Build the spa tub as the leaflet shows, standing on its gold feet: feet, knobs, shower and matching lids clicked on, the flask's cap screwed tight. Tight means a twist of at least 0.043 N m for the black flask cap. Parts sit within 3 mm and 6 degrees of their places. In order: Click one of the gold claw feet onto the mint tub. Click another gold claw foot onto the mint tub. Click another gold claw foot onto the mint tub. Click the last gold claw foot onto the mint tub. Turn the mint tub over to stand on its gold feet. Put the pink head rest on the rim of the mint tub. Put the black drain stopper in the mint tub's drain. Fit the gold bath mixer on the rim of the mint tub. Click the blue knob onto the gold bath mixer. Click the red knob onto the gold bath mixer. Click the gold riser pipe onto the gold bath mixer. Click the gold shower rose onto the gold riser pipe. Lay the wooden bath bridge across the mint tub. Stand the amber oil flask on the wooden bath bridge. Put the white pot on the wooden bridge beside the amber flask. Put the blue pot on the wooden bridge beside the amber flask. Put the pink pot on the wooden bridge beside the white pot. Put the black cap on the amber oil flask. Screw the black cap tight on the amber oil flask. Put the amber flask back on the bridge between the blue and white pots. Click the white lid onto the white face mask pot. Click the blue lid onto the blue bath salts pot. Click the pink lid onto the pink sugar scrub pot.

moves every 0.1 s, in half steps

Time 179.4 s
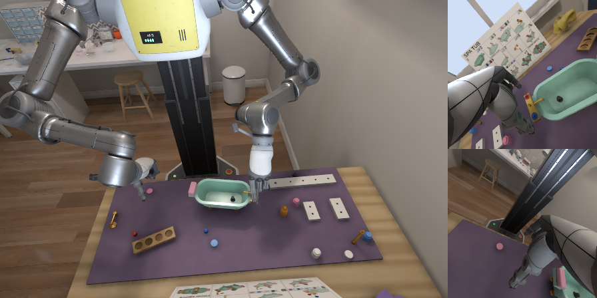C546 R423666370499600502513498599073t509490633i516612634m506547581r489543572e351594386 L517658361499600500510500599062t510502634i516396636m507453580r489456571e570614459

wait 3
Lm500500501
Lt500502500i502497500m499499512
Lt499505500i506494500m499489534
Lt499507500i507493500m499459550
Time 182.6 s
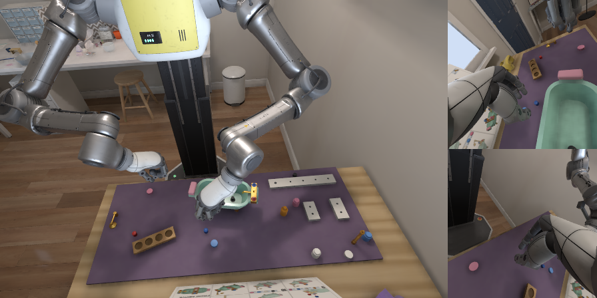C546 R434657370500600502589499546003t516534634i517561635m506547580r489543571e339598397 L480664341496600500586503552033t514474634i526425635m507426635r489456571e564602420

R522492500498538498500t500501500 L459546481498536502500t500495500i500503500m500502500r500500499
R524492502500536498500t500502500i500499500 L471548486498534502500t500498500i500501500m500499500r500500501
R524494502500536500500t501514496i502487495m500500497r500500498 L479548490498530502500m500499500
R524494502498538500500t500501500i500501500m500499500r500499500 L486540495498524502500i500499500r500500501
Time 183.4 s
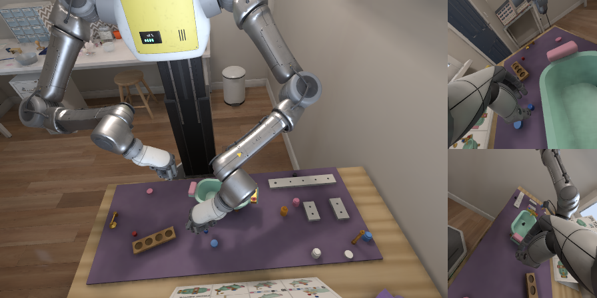C546 R443655370502600502600499495000t517542632i518557633m507547579r489543570e342610408 L474680338495600500597505523031t515473634i526426635m507425635r489456572e553599406

R524498500498536500500t500504499i500498499m500500499r500500499 L500504502
R524498502498536500500t500499501i500504501m501500500r500501500 L498502502
R524498500498538500500i499504502m500500501
R524500500498538502500i499506502m500500501r500500501
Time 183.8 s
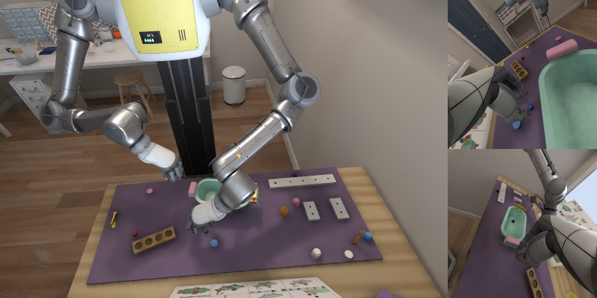C546 R450654369503600501593498464000t517538634i517563636m507547581r489544571e349619414 L474681338495600500597505524031t515473634i526426635m507425635r489456572e552600406

R524500502498538502500
R524502502498538500500
R522502500498536500500
R520502502500536502500
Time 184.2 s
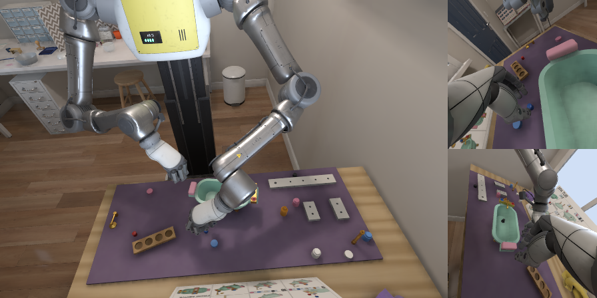C546 R455655369503600500579498439001t516538634i517564635m507547580r489544571e359626421 L474681338495600500597505524031t515473634i526426635m507425635r489456572e552600406

R520502502500538502500
R520504502498538502500
R520506502498538502500
R518508501500538502500
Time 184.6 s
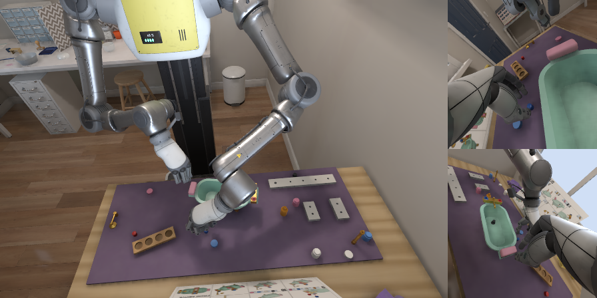C546 R459656369503600500559498419001t516538634i517564635m507547580r489544571e371632428 L474681338495600500597505524031t515473634i526426635m507425635r489456572e552600406

R518508501500536502500e540506503
R516510501498536502500e520494479
R512512501498536502500e522496482
R508512501500534500500e532504501
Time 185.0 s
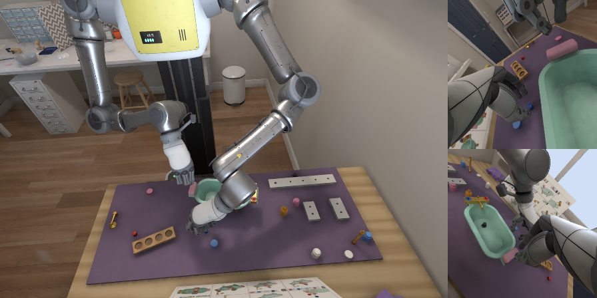C546 R463658368502600499538498407001t516538634i517564635m507547580r489544571e377633427 L474681338495600500597505524031t515473634i526426635m507425635r489456572e552600406

R506512502500532500500e537508515
R504512502500526502500 L500496504
R502512502500520502500
R500516502498512500500
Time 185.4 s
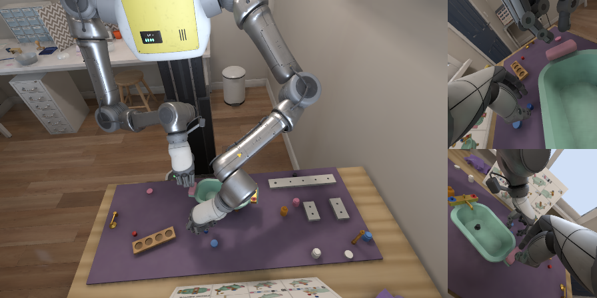C546 R464661368501600499517498401001t516538634i517564635m507547580r489544571e384634431 L474680338495600500597505524031t515473634i526426635m507425635r489456572e552600406

R498522502
R496520502500500500500
R498512502
R500506502
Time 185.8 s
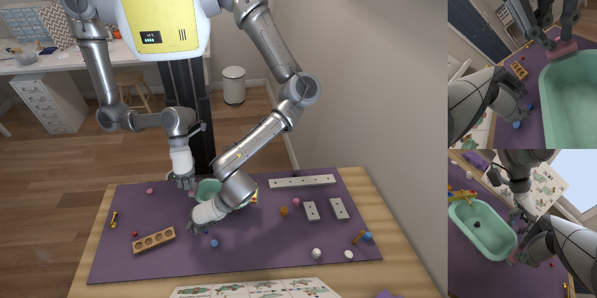C546 R464665368502600499516498401001t516538634i517564635m507547580r489544571e384635432 L474681338495600500597505524031t515473634i526426635m507425635r489456572e552600406

R500504504
hold
hold
L500512500
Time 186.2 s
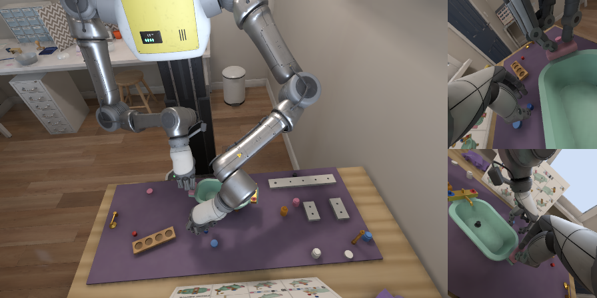C546 R464665368502600498516498401001t516538634i517564635m507547580r489544571e384635433 L474681338495600500597505524031t515473634i526426635m507425635r489456572e552600406

L500524498498502500500
L498526500
L498520500500500500500
L498516502
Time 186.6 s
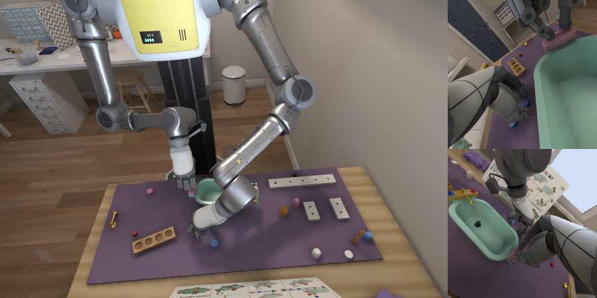C546 R464665368502600498516498401001t516538634i517563635m507547580r489544571e384635433 L474686337495600500597505523031t515473634i526426635m507425635r489456572e549602406

L498510502
L498506502
hold
hold
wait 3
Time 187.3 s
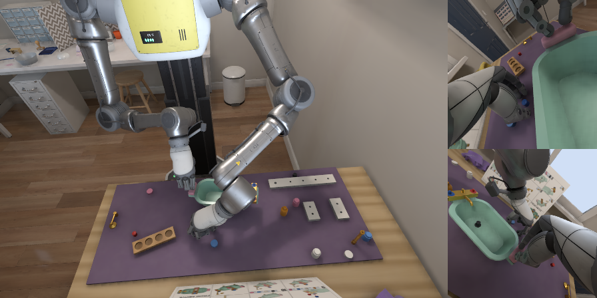C546 R464665368502600498516498401001t516538634i517563635m507547580r489544571e384635433 L474688337495600500597505523031t515473634i526426635m507425635r489456572e548603406

hold
Lt500501501
Lt500498500i500504500m500503500
Lt501496500i500505500m500505500
Lt501495500i500505500m500505500
Li500505500m500505500
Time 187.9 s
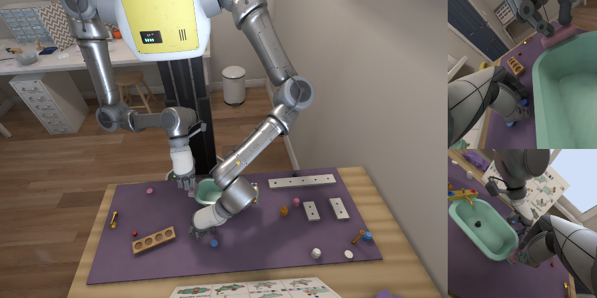C546 R464665368502600498516498401001t516538634i517563635m507547580r489544571e384635433 L474687337495600500597505523025t515471634i526431635m507430635r489456572e548603406

Lt501495500i500505500m500505500
Lt501494500i500505500m500505500
Lt501494500i500506500m500505500
Lt501493500i500506500m500505500
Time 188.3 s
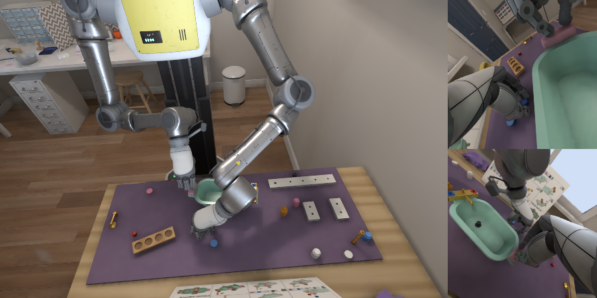C546 R464665368502600498516498401001t516538634i517563635m507547580r489544571e384635433 L474687337495600500597505523017t515470635i526436636m507436635r489456572e548603406

Lt501492499i500506500m500505500
Lt502491499i500506500m500505500
Lt502490499i500505500m500505500
Lt501495499i499502500m500501500
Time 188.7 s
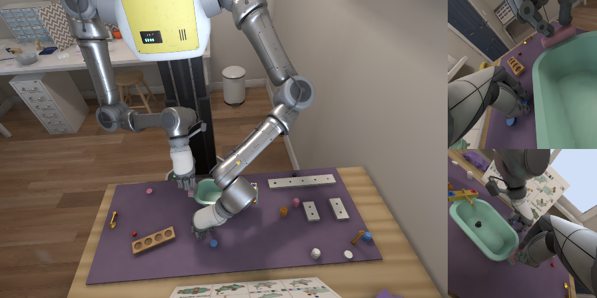C546 R464665368502600498516498401001t516538634i517563635m507547580r489544571e384635433 L474687337495600500597505523008t516466636i526443636m507441636r489456572e548603406

Lt501491497i499503498m500502498r500500499
Lt501487496i498505498m500504497r500500497
Lt502485495i499506497m500505497
Lt501486496r500500497
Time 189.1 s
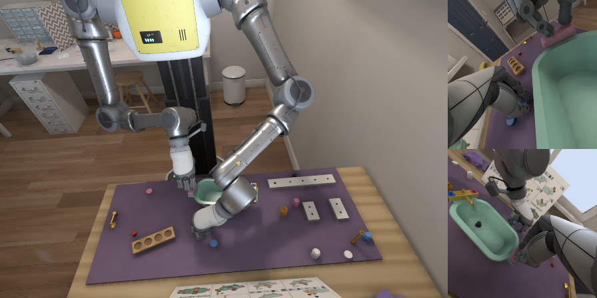C546 R464665368502600498516498401001t516538634i517563635m507547580r489544571e384635433 L474688337495600500597505523006t516464635i526443636m507441635r489456569e548603406

Lt501486496m499506498r500500497
Lt501486496i498506498r500500497
Lt501486496r500500497
Lt501487496r500499497
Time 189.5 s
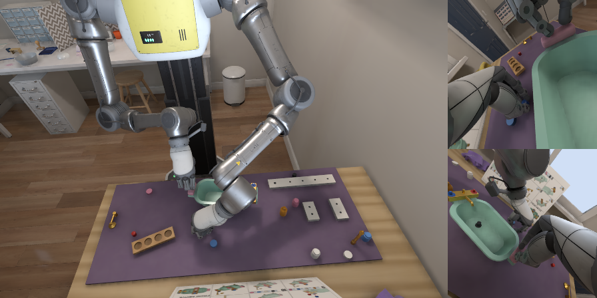C546 R464665368502600498516498401001t516538634i517563635m507547580r489544571e384635433 L474688337495600500597505523005t516464635i526443636m506442635r489456565e548603406

Lt501487496r500499497
Lt501487496r500499497
L498498502t501487496r500499497
L498492502t501487496
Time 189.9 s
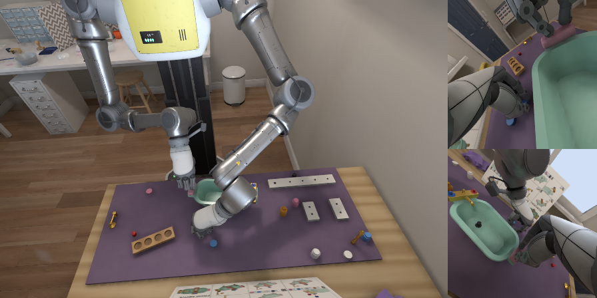C546 R464665368502600498516498401001t516538634i517563635m507547580r489544571e384635433 L474687337495600500597505523005t516463634i526443636m506441636r489455561e548603406

L500484502t501487497m500506497r500499498
L500472502t500487497r500499499
L502456506500504500500t500487496i498507497
L505442508500508500500t500487496
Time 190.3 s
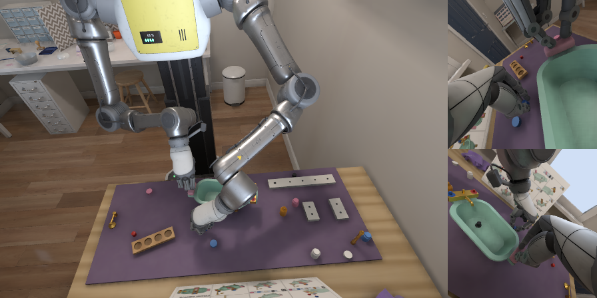C546 R464665368502600498516498401001t516538634i517563635m507547580r489544571e384635433 L475680338495600499598505521005t516463635i526443636m506441636r489454560e551600406

L517432515500510500500t500487496
L532422527500512500500t500487496i498506498
L549420536500512500500t500487496
L563424545502514500500t500487496
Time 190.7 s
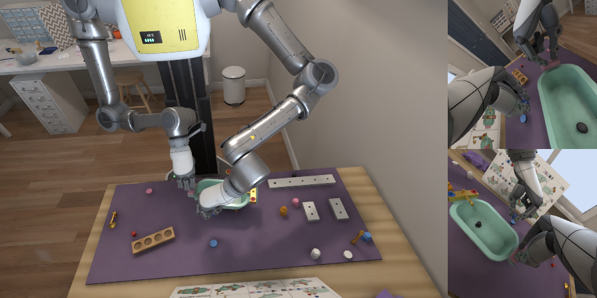C546 R464665368502600499516498401001t516538634i517563635m507547580r489544571e384635433 L483664343495600499599505513005t516463635i526443636m506441636r489454560e563592409

L570434554502516500500t500487496e570444530
L578444558502516500500t500487496e569444540
L583456563502514500500t500488496e564448547
L587468567504514500500t500488496
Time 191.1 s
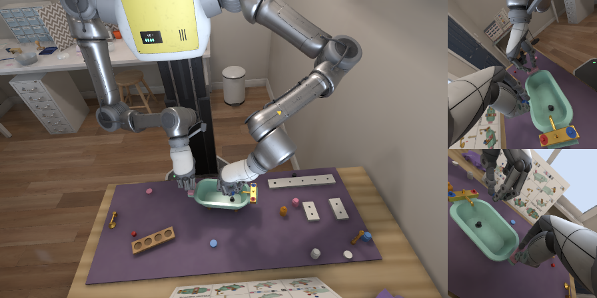C546 R464665368502600499516498401001t516538634i517563635m507547580r489544571e384635433 L500653356495600499600505502005t516463635i526443636m506441636r489454560e579580418

L585482563504516500500t500488496
L578498556502516500500t500488496
L561512545502514500500t499487497
L540526529502512500500t499487497
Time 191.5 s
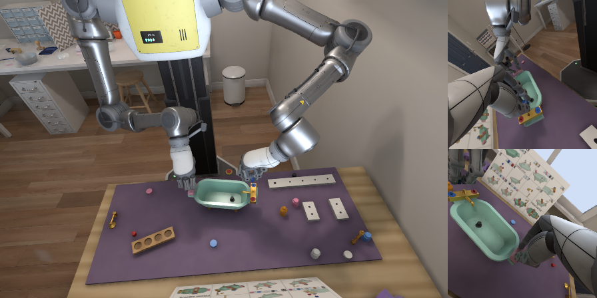C546 R464665369502600498516498401001t516538634i517563635m507547580r489544571e384635433 L515654367494600500599506491005t516464635i526443636m506441635r489454560e587573429

L519530516502508498500t499487497
L506524506t499487496
L500516504t499487496
L498508504t499487496
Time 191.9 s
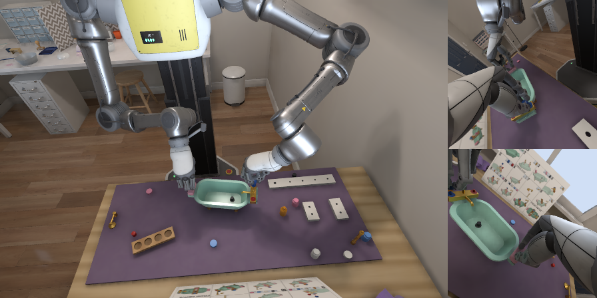C546 R464665368502600498516498401001t516538634i517563635m507547580r489544571e384635433 L517659368495600501599505489005t516463635i526443636m506441635r489454560e587576430

L498502502500500500500t499488496
L498500502t499488496
Lt499488496
Lt499488496
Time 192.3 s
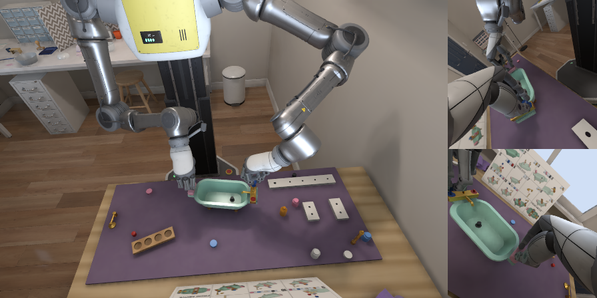C546 R464665368502600498516498401002t516538634i517563635m507547580r489544571e384635433 L517659368495600501599505489005t516463635i526443636m506441635r489454560e587576430

Lt498488496
Lt498488496
Lt498488496
Lt498488497
Rt500499500 Lt498488497
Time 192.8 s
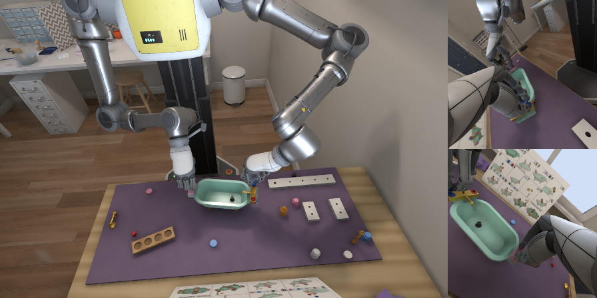C546 R464665368502600498516498401002t516538634i517563635m507547580r489544571e384635433 L517659368495600501599505489005t516464635i526443636m506441635r489454560e587576430

L496500502t498488497
L494502502t498487496
L494504504t498487496
L496504504t498487496
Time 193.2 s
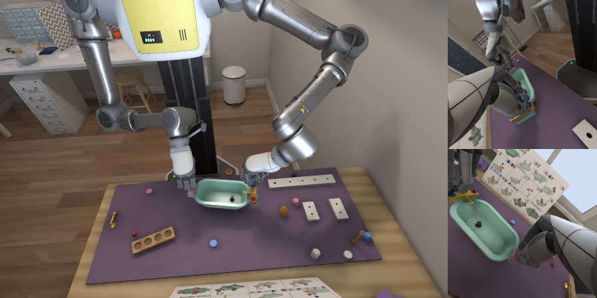C546 R464665368502600498516498401002t516537634i517563635m507547580r489544571e384635433 L517660368495600501599505489005t516464635i525443636m506441635r489454560e586577429

L496504502t498488496
Lt498488496
Lt497488496i499506498
L498500502t497488496
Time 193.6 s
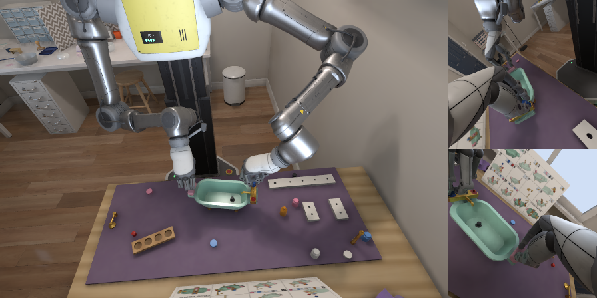C546 R464665368502600498516498401002t516537634i517563635m507547580r489544571e384635433 L516661368495600501599505489005t516464635i526443636m506441635r489454560e586577429

L500500502t497488497
L500500504t497488497
Lt497488497i498505498
L496498504t497487496
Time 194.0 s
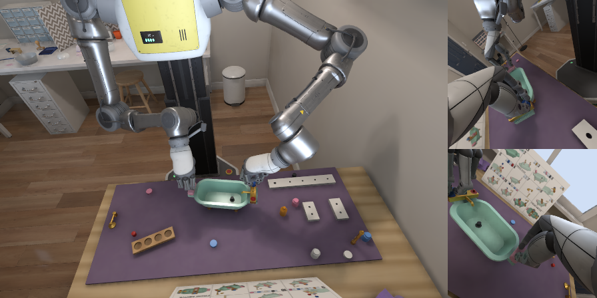C546 R464665368502600498516498401002t516537634i517563635m507547580r489544571e384635433 L517661368495600501599505489005t516464635i526444636m506441635r489454560e586578429

L496498502t497487496
Lt497487496
Lt497488496
Lt497488496
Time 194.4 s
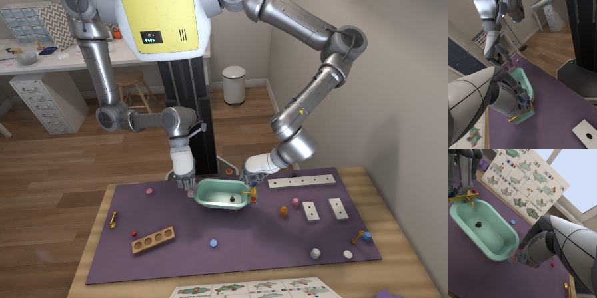C546 R464665368502600498516498401002t516537634i517563635m507547580r489544571e384635433 L516661368495600501599505489005t516463635i526443636m506441635r489454560e586578429

Lt497488496
Lt497488496
Lt497488496
L498502502t496488496
